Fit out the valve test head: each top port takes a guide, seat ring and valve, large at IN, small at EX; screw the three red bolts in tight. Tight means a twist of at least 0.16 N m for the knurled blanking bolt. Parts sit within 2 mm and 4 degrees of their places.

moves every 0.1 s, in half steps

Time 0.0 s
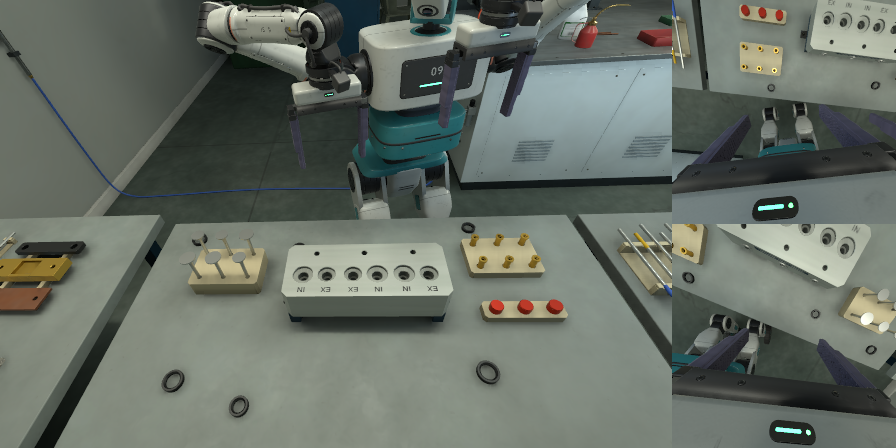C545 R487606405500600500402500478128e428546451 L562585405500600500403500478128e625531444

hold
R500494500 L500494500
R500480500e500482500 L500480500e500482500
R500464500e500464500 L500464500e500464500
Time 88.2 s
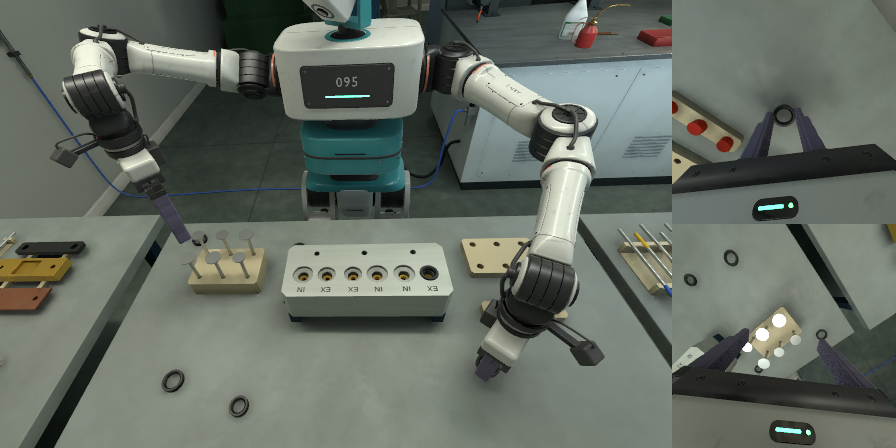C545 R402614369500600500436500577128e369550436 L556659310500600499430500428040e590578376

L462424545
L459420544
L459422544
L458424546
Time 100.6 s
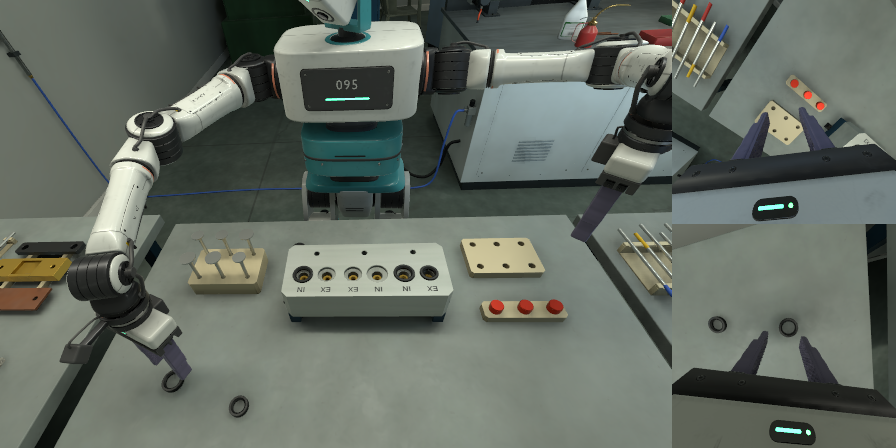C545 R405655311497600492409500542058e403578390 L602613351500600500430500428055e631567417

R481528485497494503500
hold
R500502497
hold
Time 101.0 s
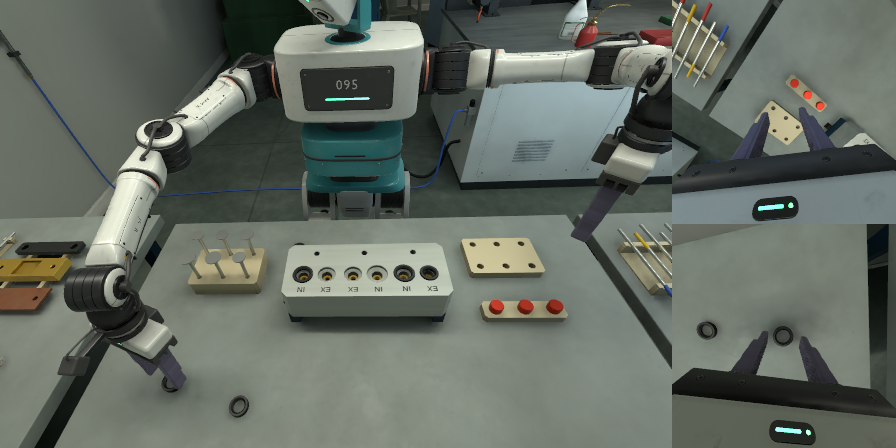C545 R402660308496599491408500538058e406580388 L602613351500600500430500428055e631567417

hold
R501512499
R501524499
R501530499
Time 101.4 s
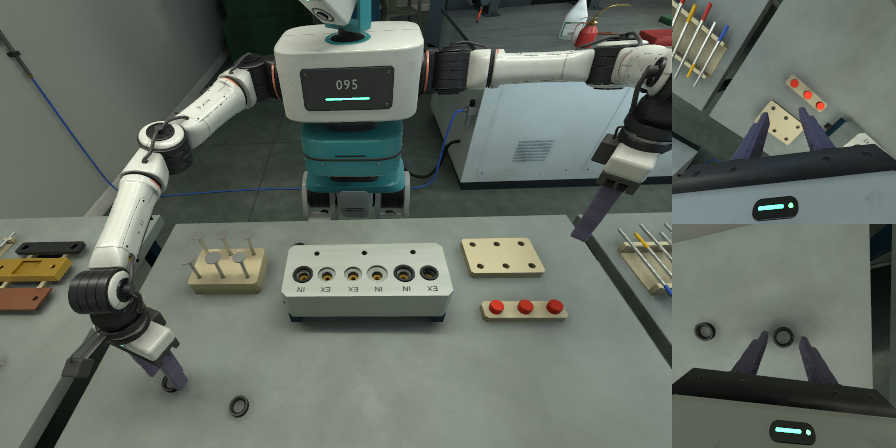C545 R402662308496599490408500538058e407582388 L602613351500600500430500428055e631567417

R501526499
R503514500
R500504500
hold
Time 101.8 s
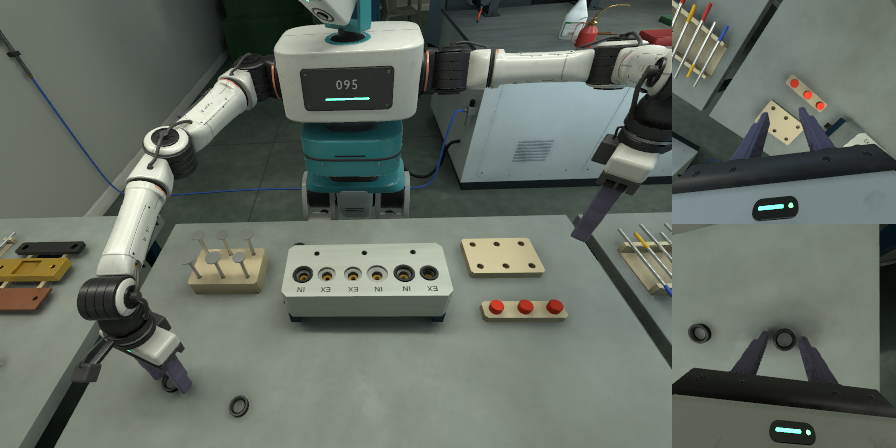C545 R402666308496599490408500538058e408584388 L602613351500600500430500428055e631567417

hold
R500500500500498500460
R500500500500498500460
R500500500500500500460
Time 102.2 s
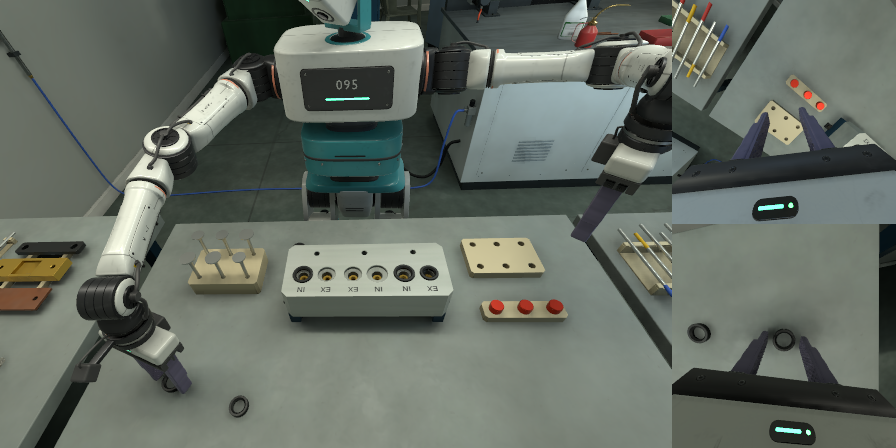C545 R402666308496599490407500537058e408584388 L602613351500600500430500428055e631567417

hold
R500500500500500500460
R500500500500500500490
R501498501500500500490
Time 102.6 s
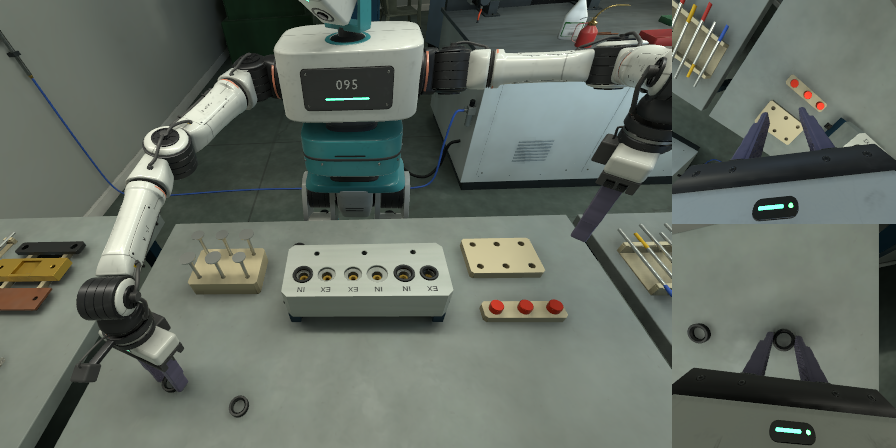C545 R402666308496599490407500538040e408584388 L602613351500600500430500428055e631567417

R505480503500502500490
R512462505500504500500
R542452514500508500500
R571450528501510499500e469450514 Le500502500
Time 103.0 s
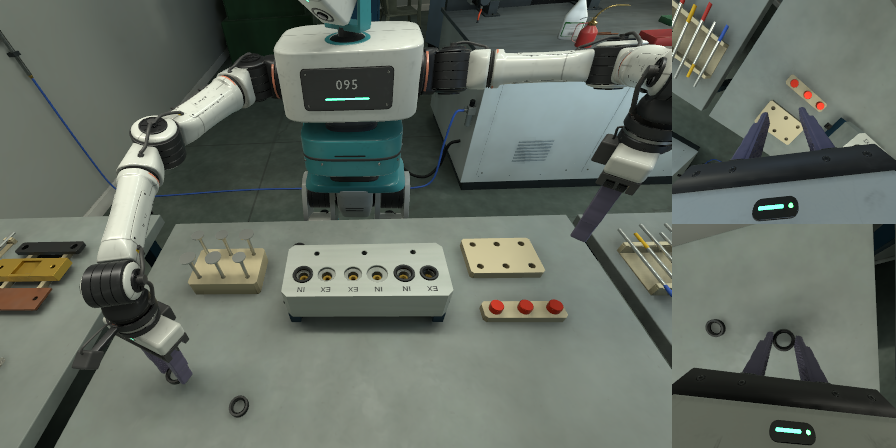C545 R406659309495599490409500541040e404579389 L602613351500600500430500428055e631567417

R586450533501512499500
R587452535501512499500
R589454533501512499500
R589452533501512499500
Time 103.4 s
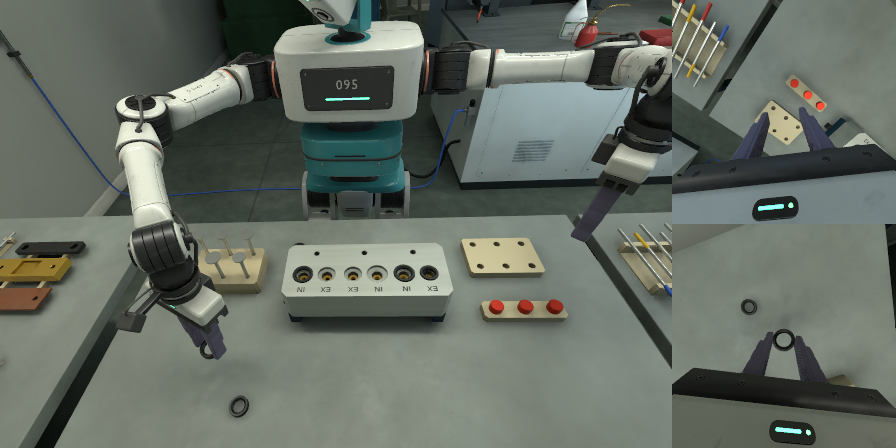C545 R428647317494599491413500550040e401569391 L602613351500600500430500428055e631567417

R589452533501512499500
R589452533501512499500
R589454533501512499500
R589456533500510500500e533462492
